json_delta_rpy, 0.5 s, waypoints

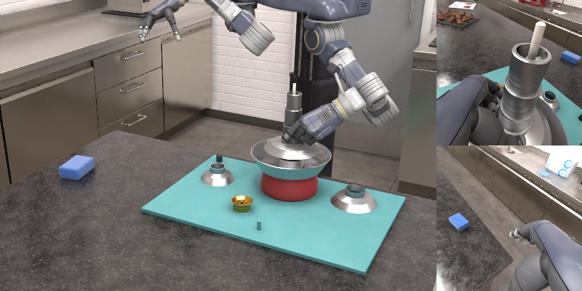R 473 -153 334, 24 34 -91, 82 -57 0, 96, tips 15 -12 123, 21 106 124, 4 106 125, -13 107 122, -28 104 102. L 450 454 173, 8 -67 -74, -99 -11 -1, 35, tips 16 -12 124, 16 -80 125, 6 -45 63, -10 -43 56, -22 -42 51. Base. Camera 1535 1495 776, -57 -72 -39, -78 62 0

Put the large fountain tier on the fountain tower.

{"right": {"position": {"x": 0.1, "y": 0.1, "z": -0.1}}, "left": {"rotation": {"roll": 0.4, "pitch": 0.0, "yaw": 0.4}, "grip": 0.48, "thumb": {"thumb_x": -0.9, "thumb_y": 8.4, "thumb_z": 0.1}, "index": {"index_x": -1.0, "index_y": -9.0, "index_z": 0.1}, "middle": {"middle_x": 0.0, "middle_y": 1.0, "middle_z": 5.0}, "ring": {"ring_x": 0.0, "ring_y": 2.0, "ring_z": 3.0}, "little": {"little_x": 1.0, "little_y": 2.0, "little_z": 2.0}}, "base": {"forward": -0.3, "left": -0.1, "turn_left": 0.0}}
